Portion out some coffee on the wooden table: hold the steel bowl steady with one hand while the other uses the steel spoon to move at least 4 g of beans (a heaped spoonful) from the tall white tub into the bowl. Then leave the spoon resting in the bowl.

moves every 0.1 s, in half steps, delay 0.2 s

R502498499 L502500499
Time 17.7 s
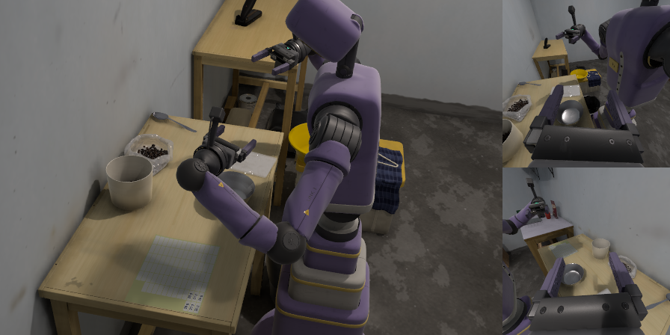C536 R520665592427507432431489572068e593700611 L505667508546507589588513454068e530690449

hold
R497500503503504501500
R489502510506508504500
R481502517507512508500
R472502524510518509500
R466500531515522512500
R461500539520526514500 L504498499
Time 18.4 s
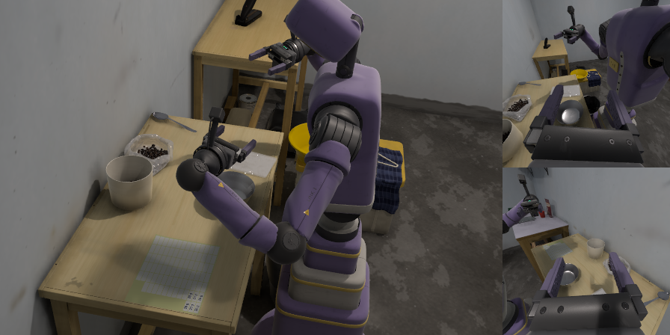C536 R516666595422507437437483576068e592700611 L505667508546507589588513454068e530690449

R456498545526530519500e480504505
R453494552531534521500e477506506
R453490559534538524500
R454486563541542526500
R455478564548544528500
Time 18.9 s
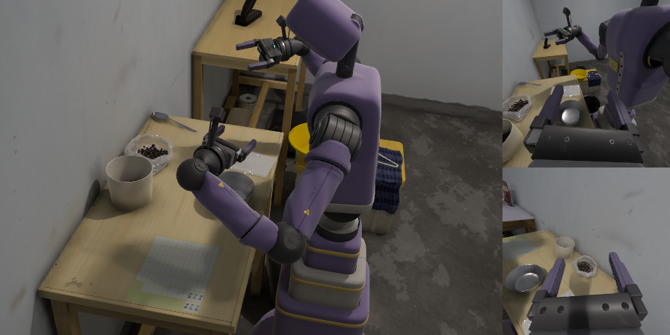C536 R504666607408504462464456582068e587701613 L505667508545507589588513454068e530690449

R460468562555544532500
R467460558562544533500
R473452552569546533500e472498510
R480442539576546535500e472494512
R486434520585542536500e467496509
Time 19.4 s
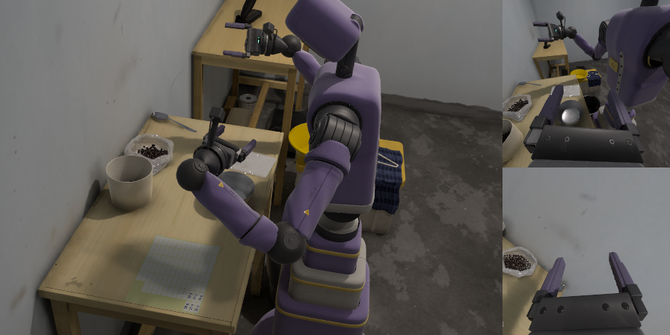C536 R492658624401485499512416553068e580700616 L505667508545507589588513454068e530690449

R491432499591540536500e465496508
R496432476598540538500e467494509
R497438450604536538500e467492509
R498450427609532534500
R495468406613528533500
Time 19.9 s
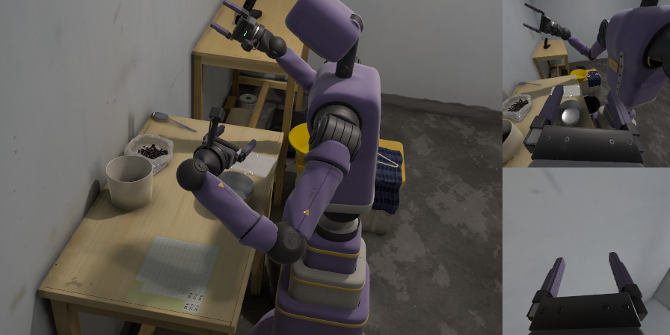C536 R487640624415447506548419465068e572699618 L505667508546507589588513454068e530690449

R492490393617524533500e467486509
R488518386621520530500e469486509
R483546385623516525500e472484510
R480574395624512522500e474482511
R477598410624510521500e474480511
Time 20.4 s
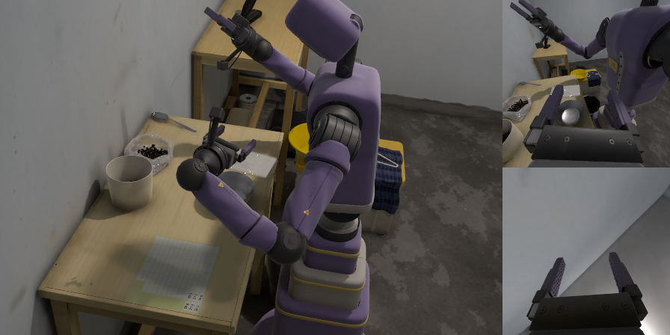C536 R484638597430442458543513411068e564695621 L505667508546507589588513454068e530690449

R475616435624508514500e476480510
R474628462622506509500e477480508
R474632492618504504500e477480508
R477628521612502499500e479480507
R482618545606502495500e481480507
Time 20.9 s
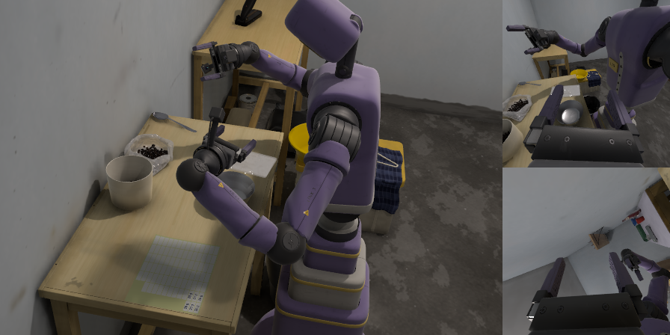C536 R477668579431503428529593476068e559691623 L505667508545507589588513454068e530690449

R486604564599504493500e483482506
R492588579594506491500e485484505
R499570587586508487500e484486503
R502550590578508486500e486486503
R506536589571508486500e486488503
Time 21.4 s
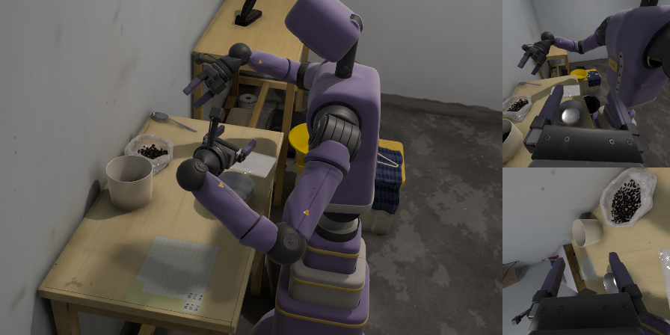C536 R472697595432563464534571561068e556686625 L505667508546507589588513454068e530690449

R510522583563510487500e488490502
R511512574553510488500e489492500
R512504566545508489500e491494499
R512498553537508491500
R510494541528508495500
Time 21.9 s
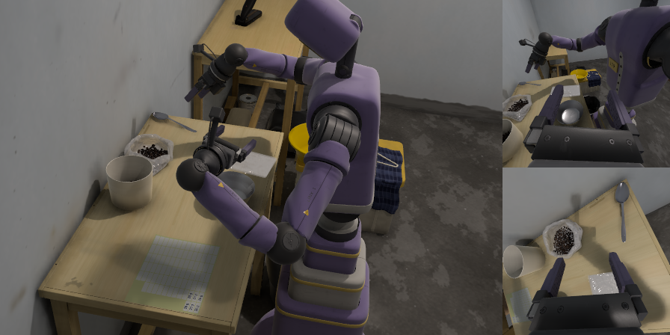C536 R473705618440579513546520587068e554683626 L505667508546507589588513454068e530690449

R507496527520506495500
R505496515511502496500
R504498505
hold
hold
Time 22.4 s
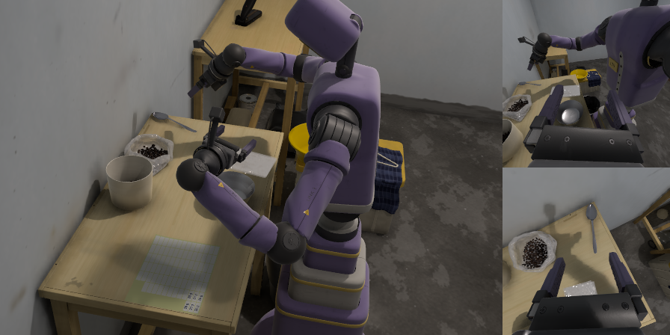C536 R475705627445577532550500587068e553682626 L505667508546507589588513454068e530690449

hold
hold
R504498499
R506498498
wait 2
R502498499
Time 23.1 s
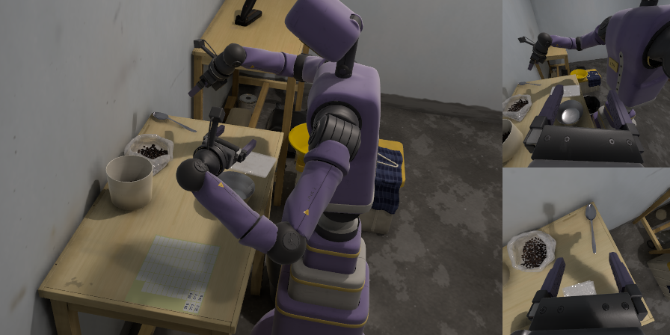C536 R475705626445577532550500587068e554681626 L505667508546507589588513454068e530690449

hold
R501502502500502500496 L501502502500498500500
R496516508 L496510506497494499500
R488534515503500501495 L489520510494488496496
R478556522503500501495 L479532518489480493500
R470574529500500500500 L470542523487474492495
R466584535500500500495 L465550527484472491496
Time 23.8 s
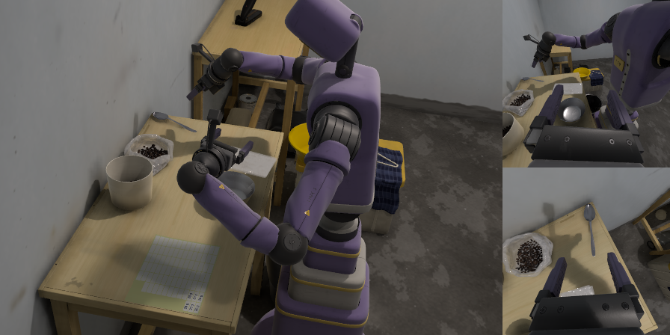C536 R472712630445577533551500586059e552684625 L502672511537510592592508462064e532691449

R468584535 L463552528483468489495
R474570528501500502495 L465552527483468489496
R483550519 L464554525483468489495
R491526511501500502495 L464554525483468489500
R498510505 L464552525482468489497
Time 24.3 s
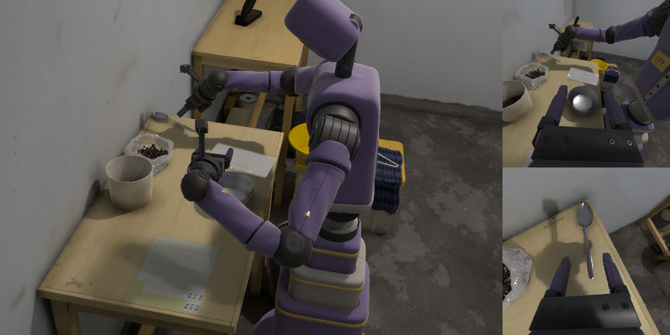C536 R463733638445577532551500586049e545690618 L491686518512521597599494489053e534692449

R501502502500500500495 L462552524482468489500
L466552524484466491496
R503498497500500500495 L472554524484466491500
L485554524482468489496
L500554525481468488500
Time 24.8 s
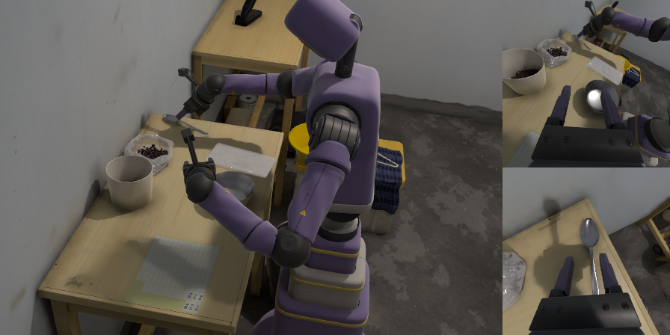C536 R462734639445577532551500586034e544691617 L481701526486536592597485520046e533694450

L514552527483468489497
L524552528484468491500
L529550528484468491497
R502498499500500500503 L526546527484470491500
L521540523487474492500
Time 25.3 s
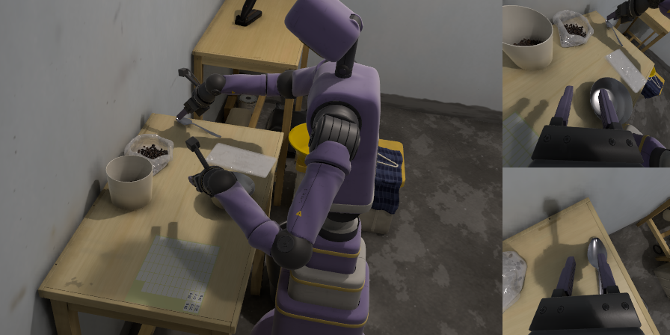C536 R462734639445577532551500586034e544691617 L484716534466553578584481550036e536698453

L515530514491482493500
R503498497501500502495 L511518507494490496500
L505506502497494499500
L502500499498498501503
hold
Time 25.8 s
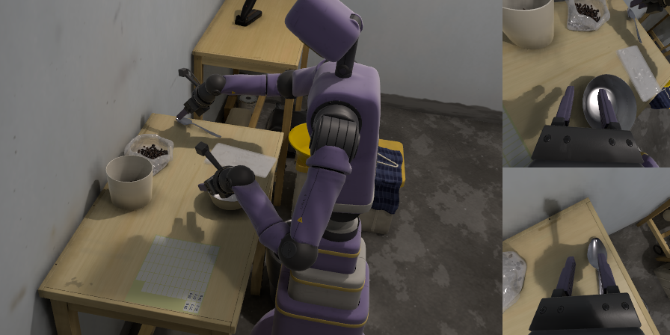C536 R462734639445577532551500586032e545691617 L488723538458560568574481564036e540706460

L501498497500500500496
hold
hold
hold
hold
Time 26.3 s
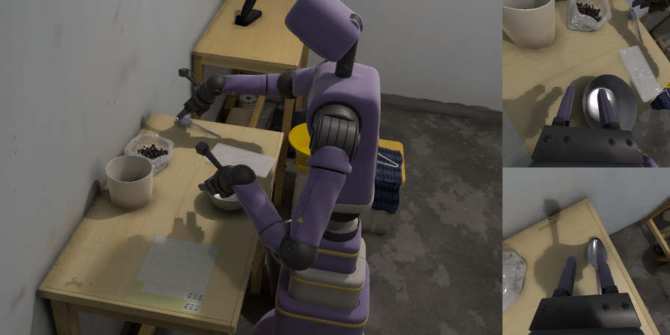C536 R462734639445577532551500586032e545691617 L487723538457561567574481564035e539706461

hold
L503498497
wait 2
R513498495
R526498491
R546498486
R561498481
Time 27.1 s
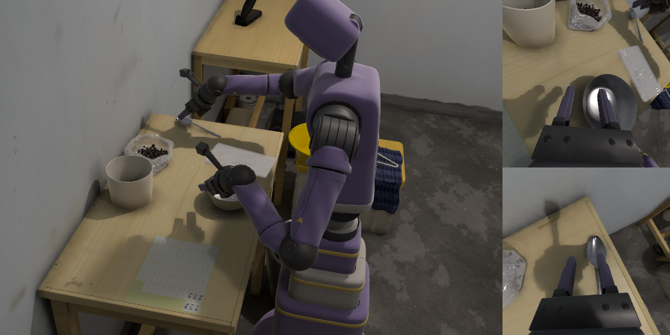C536 R465734638445577533551500586032e547691618 L488723538458561567574481564035e540706460

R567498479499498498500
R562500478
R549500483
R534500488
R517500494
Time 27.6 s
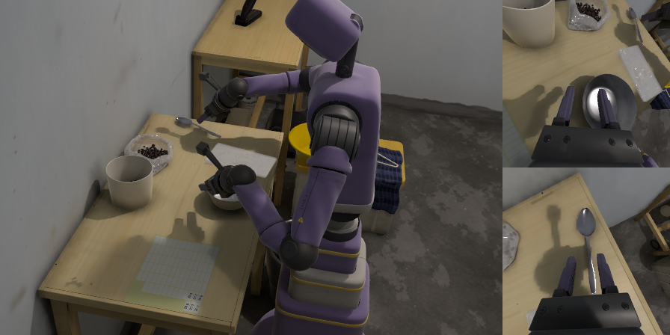C536 R481734633444577532550500587032e562689625 L488723538458561567574481564035e539706460

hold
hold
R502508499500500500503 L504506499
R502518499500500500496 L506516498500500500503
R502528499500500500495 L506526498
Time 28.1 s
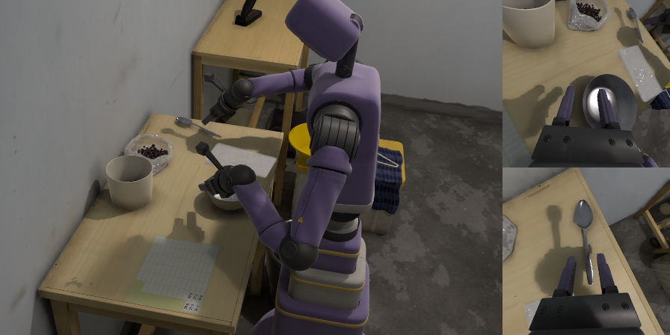C536 R482735633445577532550500587035e564689625 L488724538458561567574481564035e540706460

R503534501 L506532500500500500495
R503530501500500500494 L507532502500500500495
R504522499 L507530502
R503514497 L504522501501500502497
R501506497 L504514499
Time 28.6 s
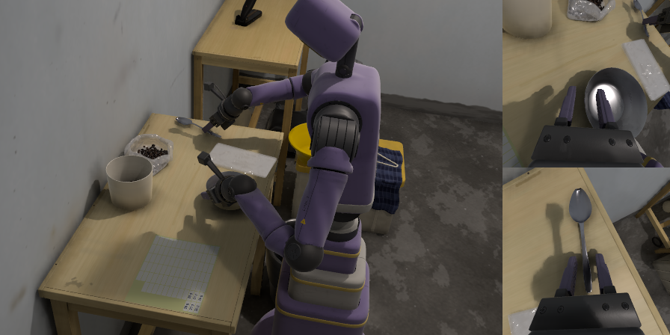C536 R482744634445577532550500587028e563692623 L489732538458561567574481564033e543708461

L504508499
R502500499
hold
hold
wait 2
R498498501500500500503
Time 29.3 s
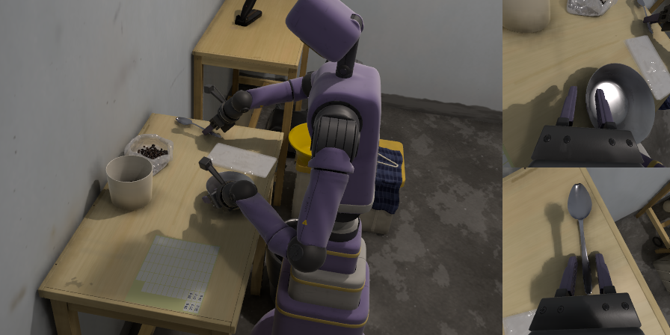C536 R482744633445577532550500587028e563693622 L489734538457560567574481564028e544708462

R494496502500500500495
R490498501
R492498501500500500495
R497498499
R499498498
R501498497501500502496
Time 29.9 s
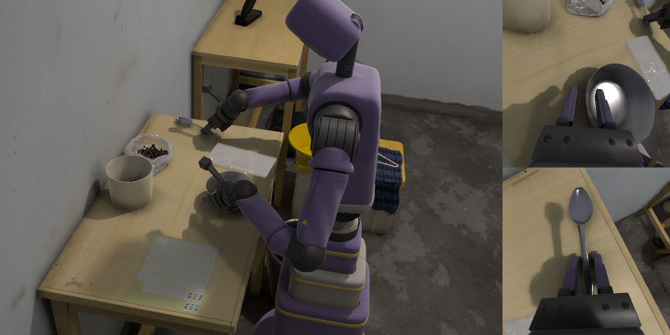C536 R480744634445577532550500587024e561693622 L489734538457560567574481564028e544708462

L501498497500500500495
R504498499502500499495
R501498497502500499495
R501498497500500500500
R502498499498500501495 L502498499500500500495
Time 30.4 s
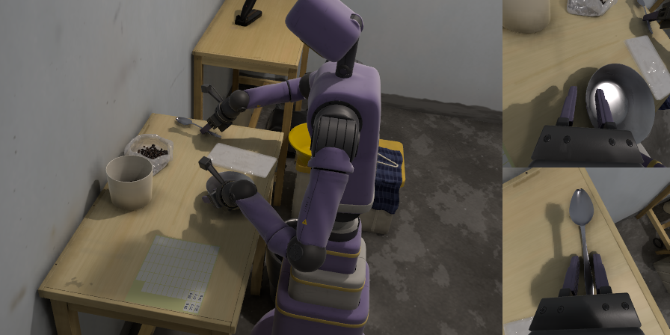C536 R480744634445577532550499587017e561694621 L489734538457560567574481564023e544708462

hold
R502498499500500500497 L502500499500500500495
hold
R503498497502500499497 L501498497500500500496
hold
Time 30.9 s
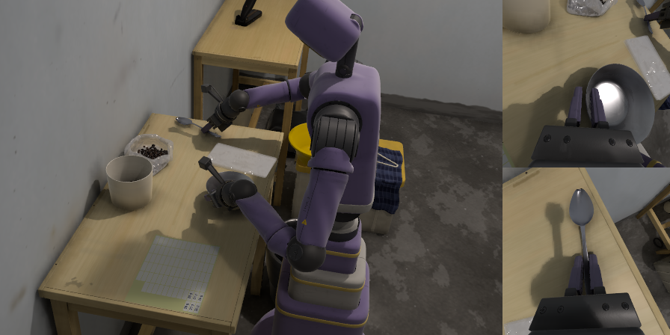C536 R480744634445577532550500587009e561693622 L489734539457561567574481564013e544709462

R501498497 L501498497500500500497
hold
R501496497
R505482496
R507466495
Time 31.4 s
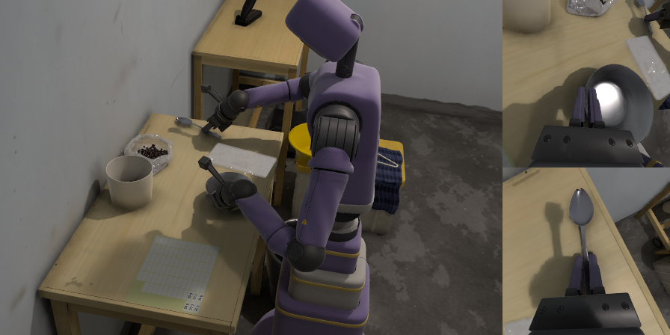C536 R480744634445577532550499587009e561693622 L489734538458561567574481564006e544708462

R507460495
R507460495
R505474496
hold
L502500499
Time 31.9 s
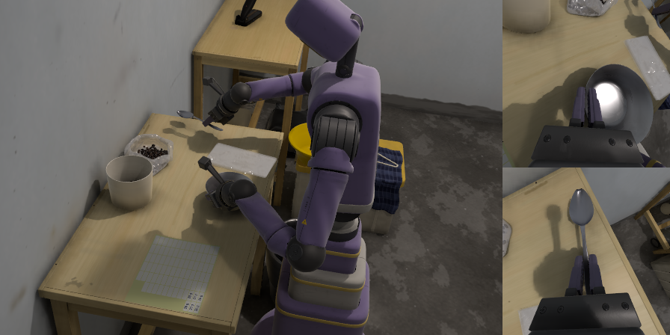C536 R482736633445577532550499587009e563690624 L489734538458561567574481564005e544708462

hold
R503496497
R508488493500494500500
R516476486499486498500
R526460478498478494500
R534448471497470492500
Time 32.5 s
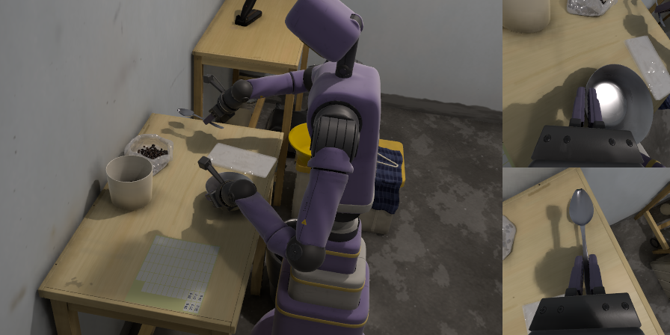C536 R483734632444577530547499588009e565687626 L489734538458561567574481564005e544708462

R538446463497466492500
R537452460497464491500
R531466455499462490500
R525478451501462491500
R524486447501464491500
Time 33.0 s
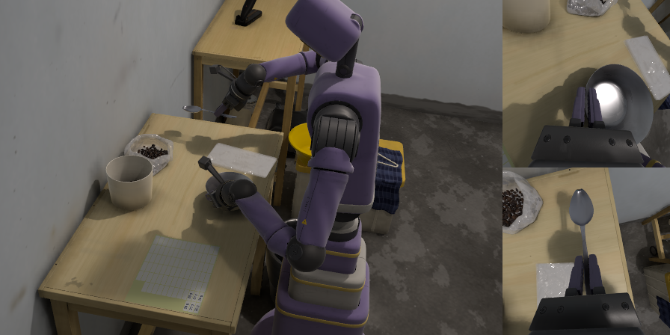C536 R492722623444582512519499598009e572672632 L489734539458561567574481564005e544708462

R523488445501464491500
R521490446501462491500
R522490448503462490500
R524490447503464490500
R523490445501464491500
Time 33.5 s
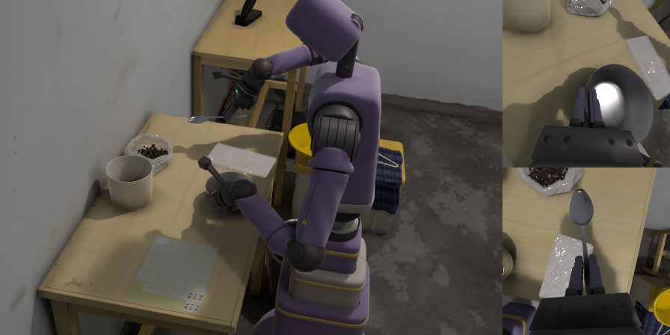C536 R497718609450587495484497599009e573669633 L489734539458561567574481564005e544708462

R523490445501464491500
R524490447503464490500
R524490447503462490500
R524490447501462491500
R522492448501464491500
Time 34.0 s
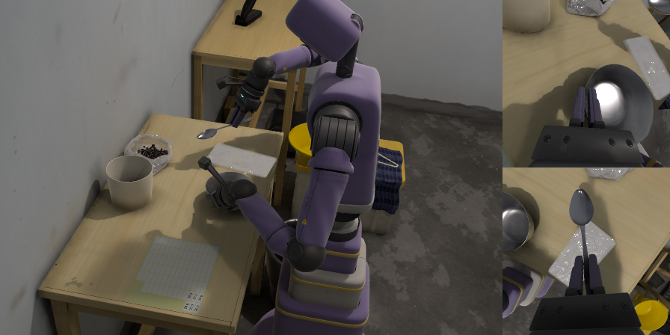C536 R504716595462591482451497587009e569672632 L489734539458561567574481564005e544708462

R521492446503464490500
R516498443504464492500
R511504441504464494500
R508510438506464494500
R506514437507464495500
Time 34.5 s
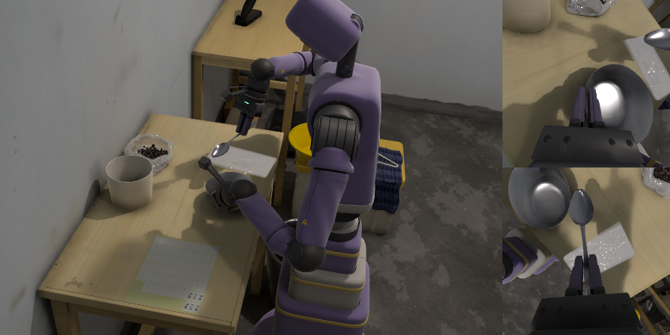C536 R509715581477594475424499565009e560681628 L489734539458561567574481564005e544708462

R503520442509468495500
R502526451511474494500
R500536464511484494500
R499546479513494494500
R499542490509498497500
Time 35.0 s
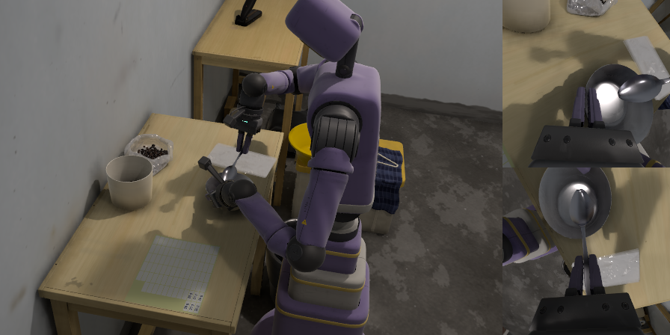C536 R509721566490597478408500540009e546691618 L489734538458561567574480564005e544708462

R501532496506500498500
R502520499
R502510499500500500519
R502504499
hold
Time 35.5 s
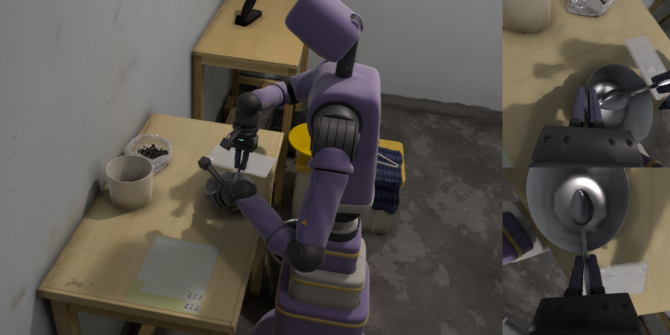C536 R509730564494599484408500539009e545694615 L489734538458561567574481564005e544708462

hold
hold
hold
hold
R503498501497500503500
R503498503489500506500
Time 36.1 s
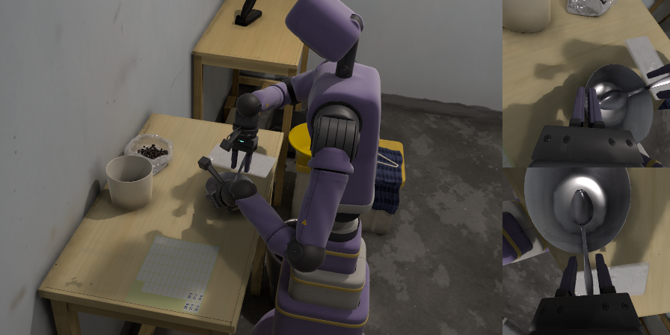C536 R509731563494599484408500538028e545694615 L489734538458561567574481564005e544708462

R504500505482500508500
R506500506474500511500
R507498508470500512500
R507496508469500513500
R505496509467500514500
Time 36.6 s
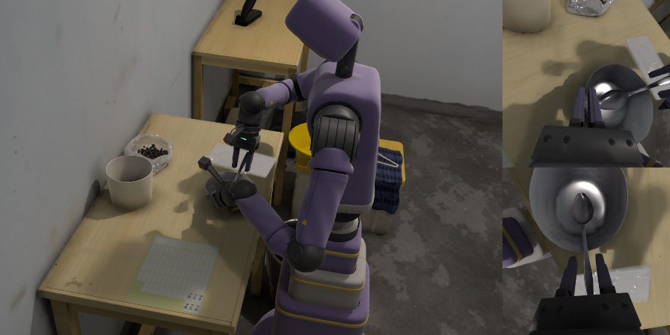C536 R510731565487594469408500539028e555692621 L489734538458561567574481564005e544708462

R506496511467500514500
R506494511467500514500
R505494509467500514500
R505496509469500513500
R505496509472500512500
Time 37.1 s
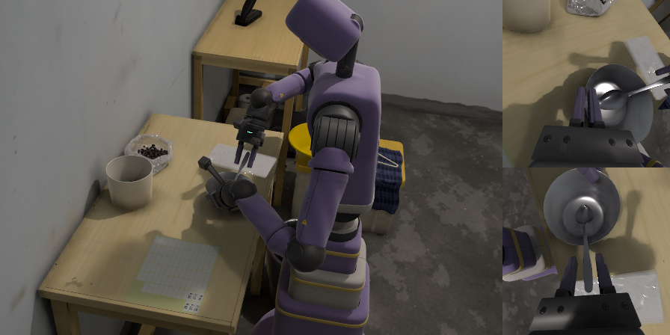C536 R511730568476577441408500538028e569684628 L489734538458561567574481564005e544708462

R505496507480500509500
R503496503487500506500
hold
hold
R502500499500500500500
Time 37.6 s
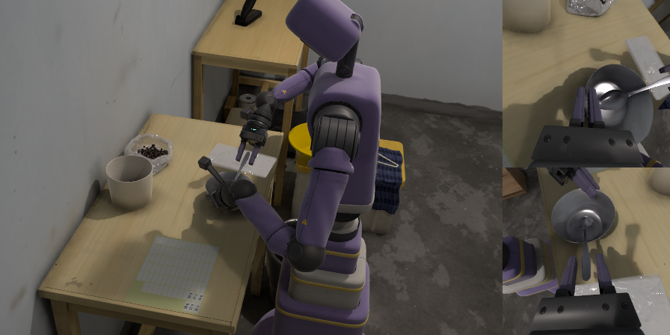C536 R511729570470562427408500539028e573682629 L489734538458561567574481564005e544708462

hold
hold
R504498499500500500495
hold
hold
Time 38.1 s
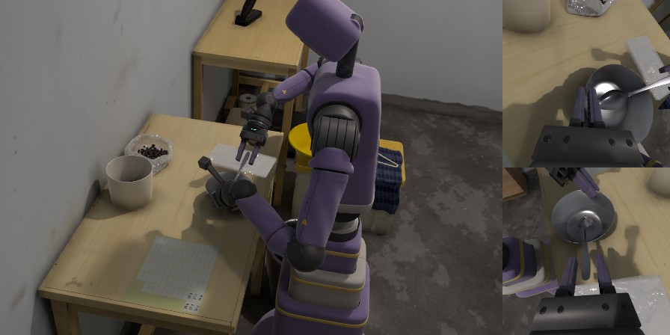C536 R511729570470562427408500539028e573682629 L489734538458561567574481564005e544708462

R501498497500500500495
hold
R502500499501500502495
hold
R502498499500500500496
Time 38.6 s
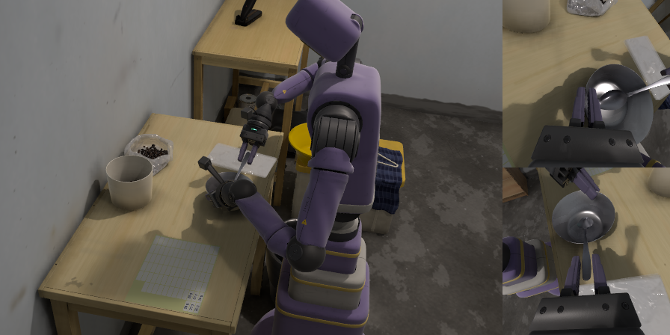C536 R511729570469561427408500539013e573682629 L489734538458561567574481564005e544708462

hold
R502498499500500500496
R502496499
R501484496502504499500
R500468494506506498500
R499444490509510497500
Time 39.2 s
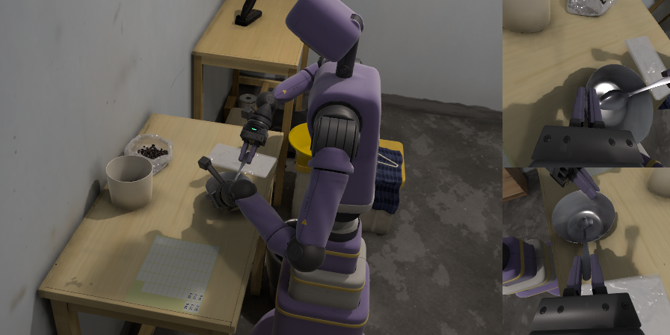C536 R511728570469562428408500539013e573681629 L489734538458561567574481564005e544708462

R494422487511512494500
R478416484512516492500
R461420484514518491500
R440430485514518491500
R425436484514520491500
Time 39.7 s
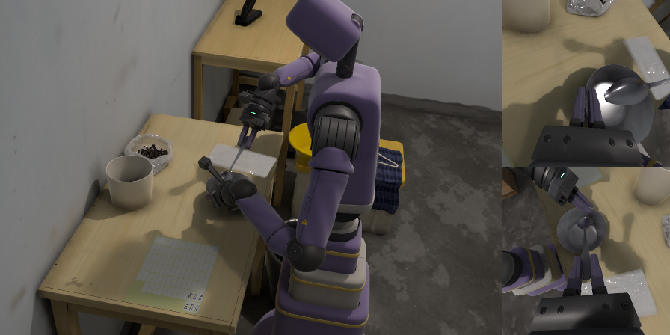C536 R508711567465571439413500550013e566678630 L489734538458561567574481564005e544708462

R418440484516520490500
R418442484516520490500
R416448483515520488500
R412458484515520488500
R408470485513520489500
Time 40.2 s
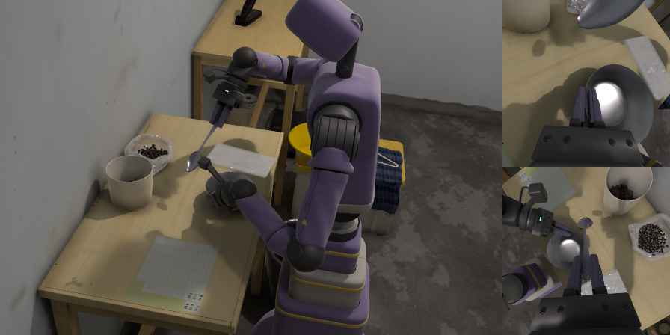C536 R486694563464582456424501565013e535680617 L489734538458561567574481564005e544708462

R406478486513520489500
R406484486511520490500
R413488488509518490500
R438492492508512493500
R463496496506508498500
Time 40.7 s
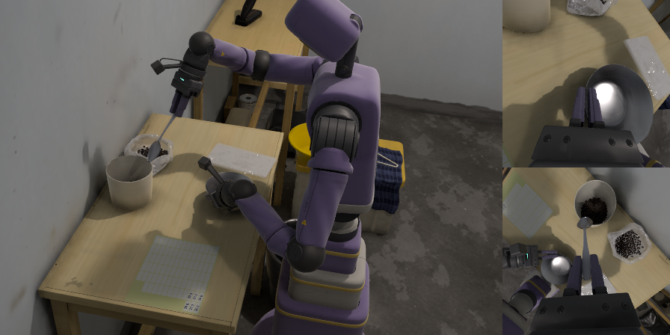C536 R460687559469591474437501578013e516667597 L489734538458561567574481564005e544708462

R483500500502504499500
R496500501
hold
hold
hold
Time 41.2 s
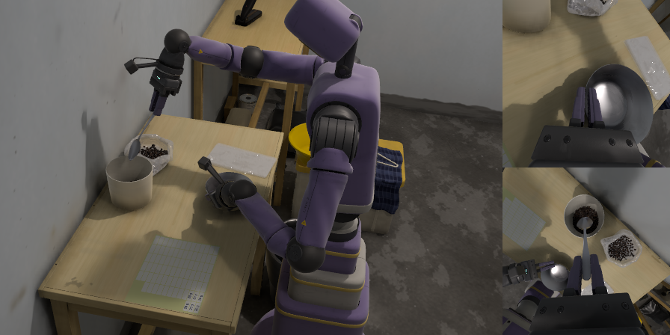C536 R452686558470593478441500581013e513663592 L489734538458561567574481564005e544708462

hold
R505500502
hold
R505500502
hold
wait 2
